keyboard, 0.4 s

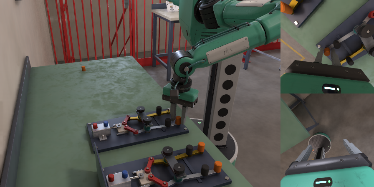R -87 253 1712, 1 100 0, 3 0 100, 110. L 133 495 743, 0 100 0, -85 0 52, 27. Base. Camera 1397, 0 47 88, 100 0 0

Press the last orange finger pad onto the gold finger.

R> d1 L> a19 r43 w22 z11
